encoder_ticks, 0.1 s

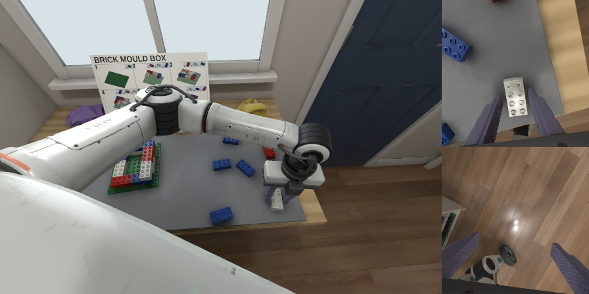R joints 88 108 -90 120 -91 87 -123, 271 -500 121, 0 0 -100, -71 -71 0, 128. L joints 74 4 -91 89 -105 87 103, 394 -52 28, 0 0 -100, 30 -95 0, 45. Torso joints 346. Base. Head 22 51. Camera 141 28 529, 58 24 -78, 38 -93 0
3047,3277,1019,3413,1015,3042,648,128,2895,2097,1007,3058,850,3039,3216,45,346,0,0,2048,2299,2629

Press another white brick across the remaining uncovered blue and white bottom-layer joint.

3047,3276,1019,3413,1015,3042,648,128,2894,2099,1006,3060,849,3038,3217,5,346,0,0,2048,2298,2628
